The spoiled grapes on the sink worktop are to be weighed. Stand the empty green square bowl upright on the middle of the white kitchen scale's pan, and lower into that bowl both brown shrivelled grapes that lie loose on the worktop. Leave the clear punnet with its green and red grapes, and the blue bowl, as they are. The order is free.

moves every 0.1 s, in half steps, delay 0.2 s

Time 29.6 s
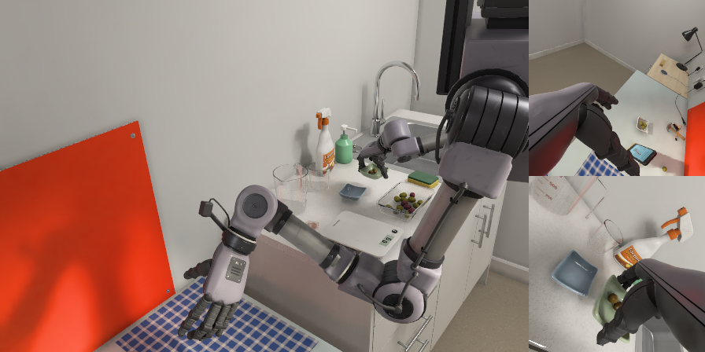C528 R584692603518596522427498569080t514496625i525596627m505587625r488541557l473538553e669626550 L454647404430569518492468594096t515512623i526395624m505394625r484394622l460398603e552651406

R469500418498462501500r500501499l500501499
R468500420498464504500
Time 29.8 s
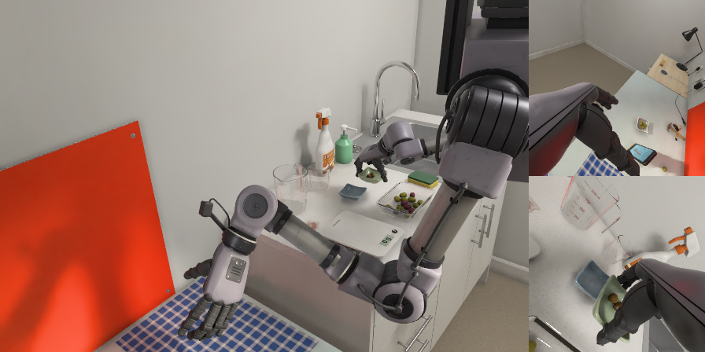C528 R582692597515596522421498561080t514496625i525596627m505587625r488542557l473539552e671628546 L454647404430569518492468594096t515512623i526395624m505394625r484394622l460398603e552651406

R468502420500464503500
R469502421501462502500
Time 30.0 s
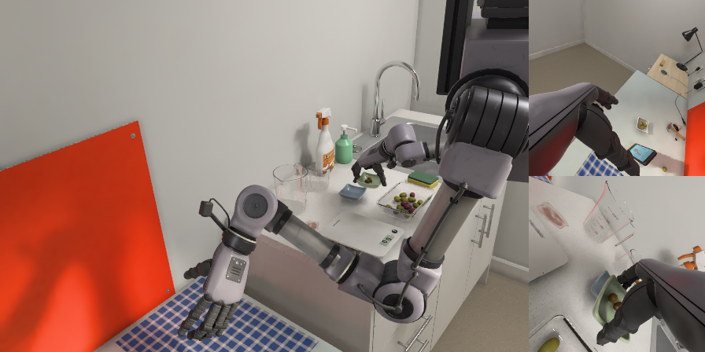C528 R577692586510597524411498546080t514496625i525596627m505587625r488542556l472539551e671631539 L454647404430569518492468594096t515512623i526395624m505394625r484394622l460398603e552651406

R466500421500462503500
R467498422501464502500
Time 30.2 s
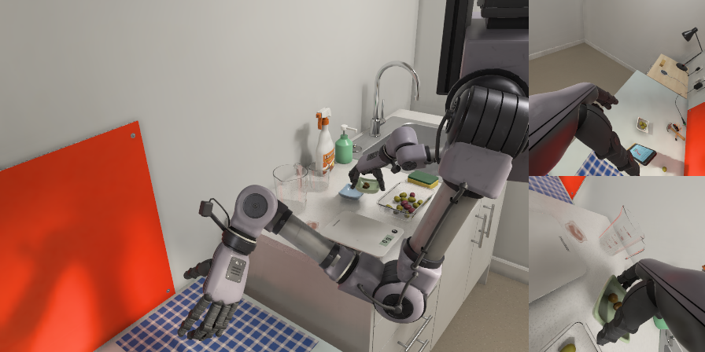C528 R574692577506597525406497533080t514496625i525596627m505587625r488543556l472540551e670635531 L454647404430569518492468594096t515512623i526395624m505394625r484394622l460398603e552651406

R468500420501464502500
R465502417503462500500
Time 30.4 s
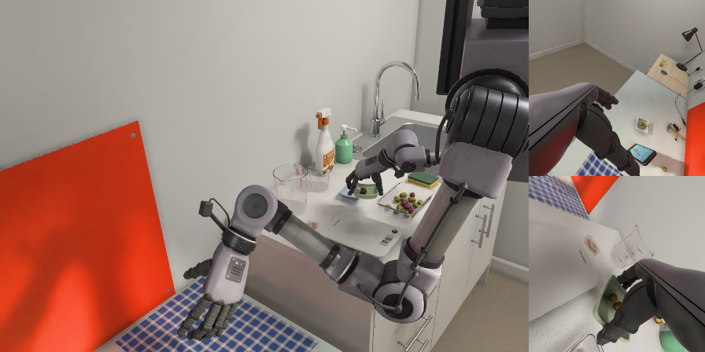C528 R570692568501596526402496519080t514496625i525596627m505587625r488543556l472540551e669639523 L454647404430569518492468594096t515512623i526395624m505394625r484394622l460398603e552651406

R466504418503464500500
R465506417503466500500
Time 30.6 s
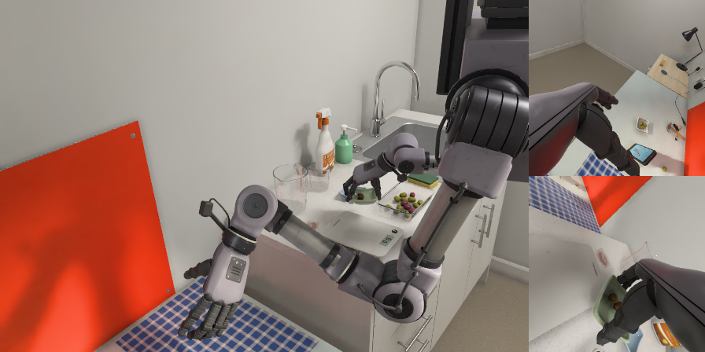C528 R566692559497596527400495505080t514496625i525596627m505587625r488543556l472540551e665642513 L454647404430569518492468594096t515512623i526395624m505394625r484394622l460398603e552651406

R473512436504468499500
R483518459504470499500
